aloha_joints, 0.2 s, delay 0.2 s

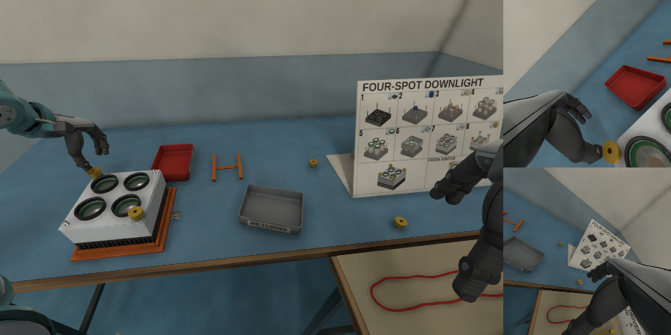R joints 119 28 -62 133 86 -115 99, 399 -92 250, 0 0 -100, 100 0 0, 96, tips 15 -12 123, 21 106 124, 4 106 125. L joints 54 126 -56 121 80 -39 50, 378 566 118, 0 0 -100, -85 -52 0, 51, tips 12 -14 124, 22 -79 125, 4 -80 125. Torso joints 180. Base. Camera 200 39 439, 67 35 -66, 46 -89 0
[0.941, 2.207, -0.981, 2.119, 1.393, -0.682, 0.865, 0.53, 0.012, -0.014, 0.124, 0.022, -0.079, 0.125, 0.004, -0.080, 0.125, 2.077, 0.496, -1.085, 2.324, 1.504, -2.012, 1.729, 1.00, 0.015, -0.012, 0.123, 0.021, 0.106, 0.124, 0.004, 0.106, 0.125, 0.180, 0.000, 0.000, 0.000]

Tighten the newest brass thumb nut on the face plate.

[0.919, 2.174, -0.911, 2.179, 1.314, -0.747, 0.995, 0.51, 0.017, -0.015, 0.124, 0.022, -0.079, 0.125, 0.004, -0.079, 0.125, 2.078, 0.495, -1.085, 2.324, 1.506, -2.013, 1.730, 1.00, 0.015, -0.012, 0.123, 0.021, 0.106, 0.124, 0.004, 0.106, 0.125, 0.180, 0.000, 0.000, 0.000]
